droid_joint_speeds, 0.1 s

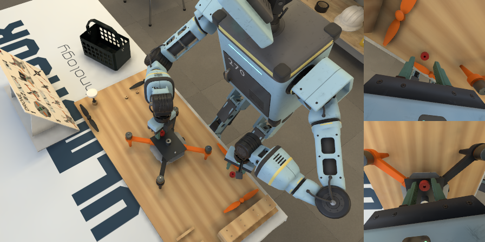R joints 64 18 -55 104 48 -111 142, 436 -79 854, 0 0 -100, -98 -19 0, 35. L joints 72 57 -87 139 -126 87 107, 273 213 818, -1 0 -100, 42 -91 0, 48. Torso joints 454. Base. Camera 815 453 1946, -37 -41 -83, -81 59 7

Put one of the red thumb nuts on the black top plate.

[0.63, 0.29, -0.81, 0.01, 0.59, 0.58, -1.62, 0.67, -0.01, 0.00, 0.00, 0.00, -0.01, 0.00, 0.00, 0.56, 0.002, 0.000, 0.000, 0.00]
